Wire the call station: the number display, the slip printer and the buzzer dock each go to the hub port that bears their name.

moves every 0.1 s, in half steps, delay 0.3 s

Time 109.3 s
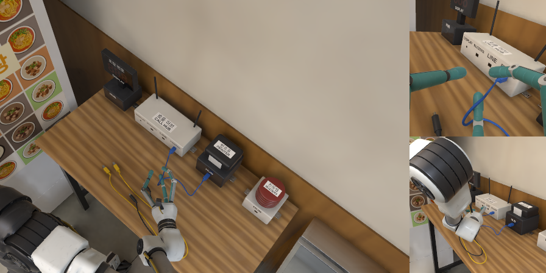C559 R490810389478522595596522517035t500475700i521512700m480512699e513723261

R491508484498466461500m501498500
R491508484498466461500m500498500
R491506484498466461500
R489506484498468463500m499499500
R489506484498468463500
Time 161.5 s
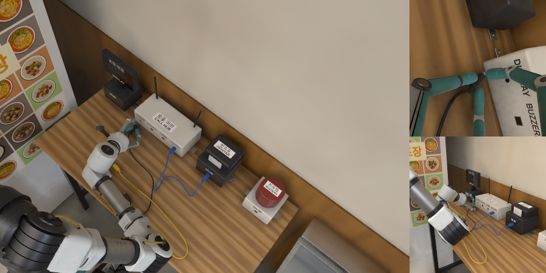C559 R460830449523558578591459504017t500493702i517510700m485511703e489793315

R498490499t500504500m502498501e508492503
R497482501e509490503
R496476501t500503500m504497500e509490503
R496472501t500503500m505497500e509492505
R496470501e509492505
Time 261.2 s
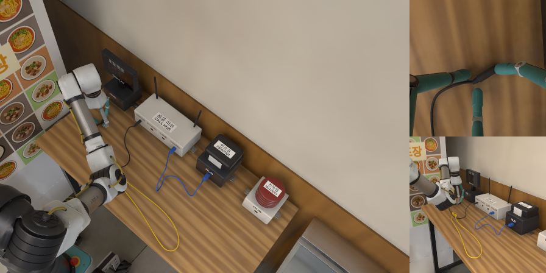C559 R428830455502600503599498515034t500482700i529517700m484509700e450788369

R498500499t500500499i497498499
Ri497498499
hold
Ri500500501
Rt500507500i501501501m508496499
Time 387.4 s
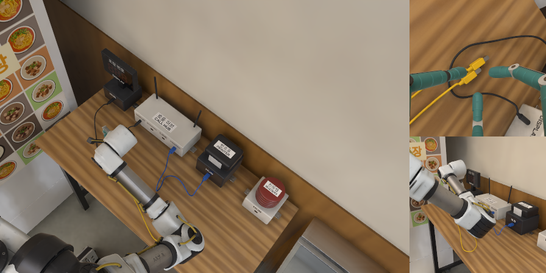C559 R443815420473587542548474584036t500476700i521512699m478512699e513784322

hold
hold
R493514508t500506500i495497500m505497500
R490530516t500512500i490494500m509495500
R487542519t500513500i490494500m510494500
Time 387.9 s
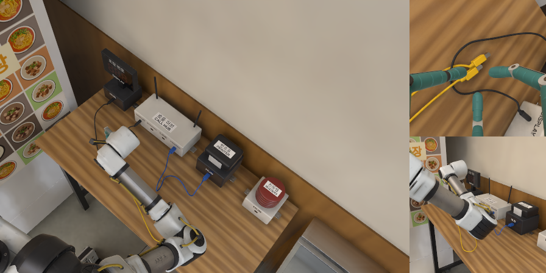C559 R444815419473587542548474584036t500476700i521512699m478512699e515784320

R488546517t500506500i496497500m509495500
R492542512t500504500i495497500m504498500
R496538507500500500500t500502499i498499499
R497530503t500507498i493496498m505497498
R497524501t500501500i499500500m502499500
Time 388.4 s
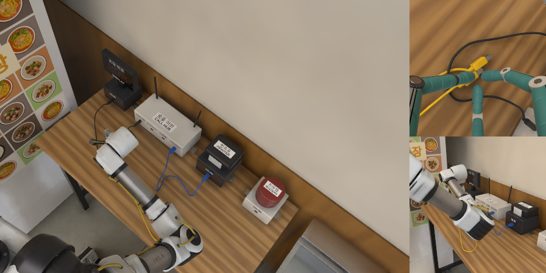C559 R443822423473587542548475584011t500489700i511506700m490506699e512786321

R497514501t500502500i497498500m503498499
R498506499t500497501i501501501m499501501
hold
Rt500495501m498501501
Rm497501501
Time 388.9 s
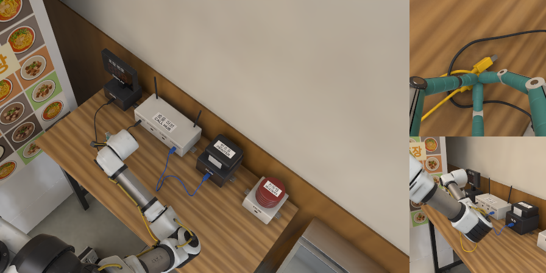C559 R442827423472586542548475584002t500494698i507504699m494504699e511788320

Rt500495502m497501502
R499504502500502500500t500494502
R499502508500504500500t500494503m496501502
R499502515498508499500
R499502523498512499500t500495502
R497504533498514499500
R495506539500514500500m501500499
R489506545500514500500
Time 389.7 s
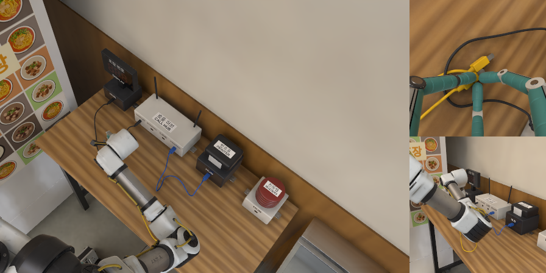C559 R443827425473586543550475583006t500490700i507504699m491505700e510788320

R483506549501514498500
R474500552501512498500t500500501m501500500
R468498552501510498500t500502500
R468498550500508500500t500503499
R469500547500506500500e468488538
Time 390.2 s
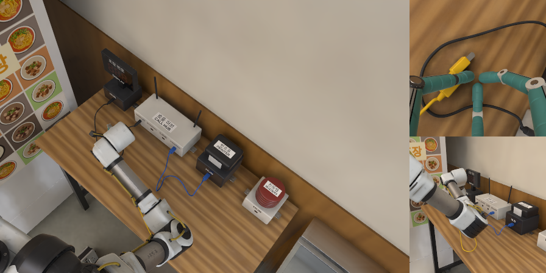C559 R441828435478587545558475577008t500487701i507504699m492505699e503788327

R477496537
R484492522
R492486510
R495480503
R497478501
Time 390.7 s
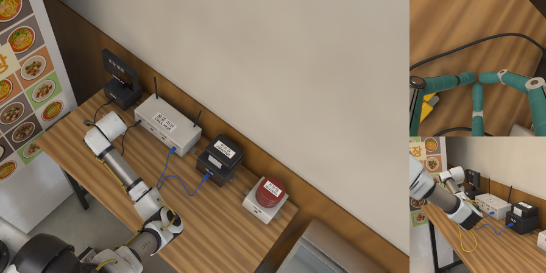C559 R436828444480587545561475575005t500490700i507504699m492505700e496786335

hold
hold
R498496499
hold
hold
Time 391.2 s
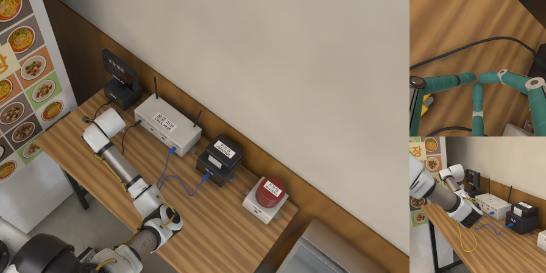C559 R436825445480587545561475575005t500490700i507504699m492505700e496785336

R499494489515502505500t500498500i503501500m498501500
R503492480530502512500t500492500i508504500m493504500
R505492468540502518500t500487500i512507500m488506500
R505490466544500519500t500488500i511506500m489506500
R505492468544500519500
R501490471542500519500
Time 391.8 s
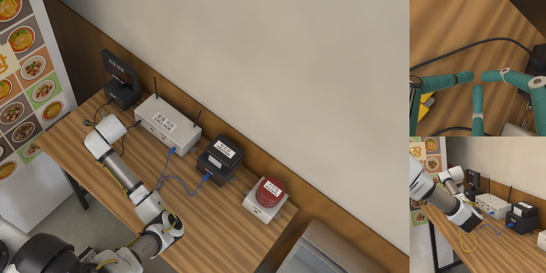C559 R436824443477581553563471572016t500485700i512507699m488507700e498788332

R501492479532500513500
R498494487
R497496495508500503500
R496500499
hold
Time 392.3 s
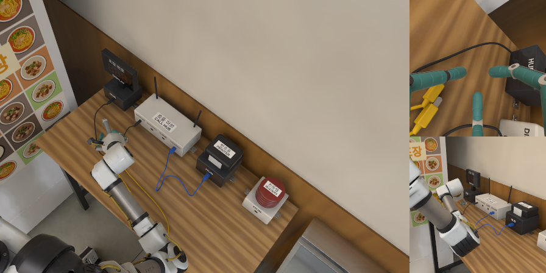C559 R437821439468560573567460562036t500475700i521512699m479512700e502799310

hold
R503494491489496494500t500505500i496498500m504498500e525476519
R509490480477490486500t500506498i494497498m507496498
R514488471468486481500t500503500i499500500m502499500
R513492467465484480500t500504499i497498499m503498499
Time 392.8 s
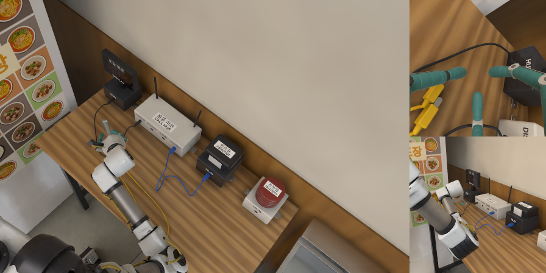C559 R436821439468559574568459562036t500476700i521512699m479512700e502800308

R513494467463484479500t500509498i490494497m510494497
R513494467463484479500t500501500i499500500m501499500
R513496468463484479500t500496501i503502502m496502502
R513500468465484480500
R513504468467484480500m497502501
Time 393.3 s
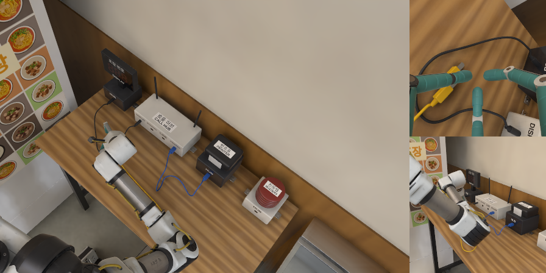C559 R440821431471579554555468577013t500486698i511506697m490506697e510788319

R513506468470486483500
R508504477479490489500
hold
hold
hold
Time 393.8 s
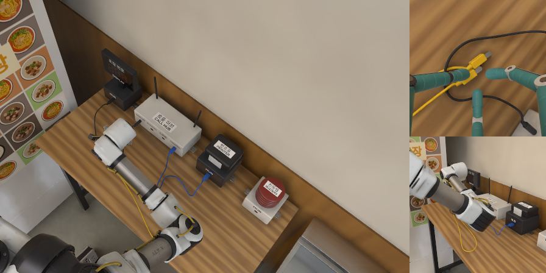C559 R443823424477591534544479587026t500481699i517510700m483510700e512781327

hold
R497510503500502500500t500501500i499499500m502499500
R496522507501504498500t500504499i494496498m507496498
R494530506t500501500i499499500m501500500
R492530504m499501500
R493526502500502500500
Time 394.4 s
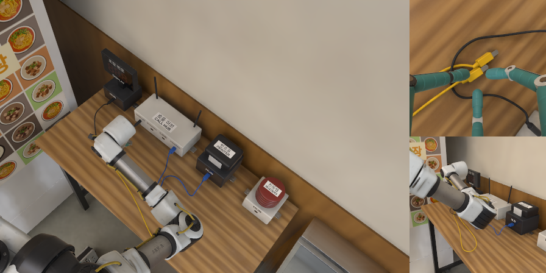C559 R444824423478593530543481588024t500481699i516509700m484509700e511780329

R496520501
R497512501
hold
hold
hold
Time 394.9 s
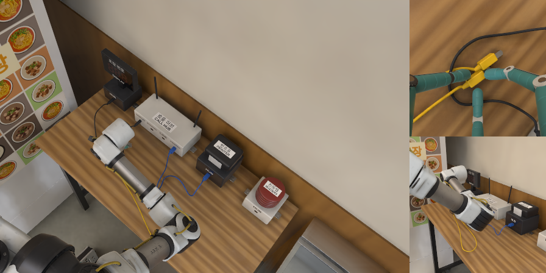C559 R443829424479593531544481588023t500482699i515509699m484509699e510782329

hold
hold
R498500499
hold
hold
Ri499500500
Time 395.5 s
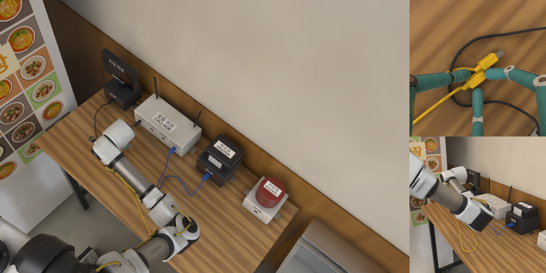C559 R443830424479593531544481588023t500482699i516509699m484509699e510782328

Rt500504502i503502500m506497501
Rt500507500i504503500
Rt500509499i506503500m506496500
Rt500511497i502501500m505497499
Rt500512496i499499500m508494498
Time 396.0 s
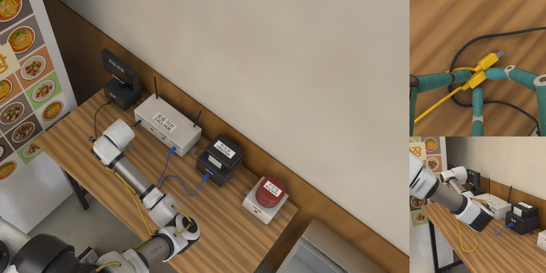C559 R443830424479593531544481588021t500484700i518510700m487508700e510782328

Rt500513495i497498500m508491497
Rt500513495i496498500m508488496
Ri494497500m507486496
Ri493495499
Ri492494499
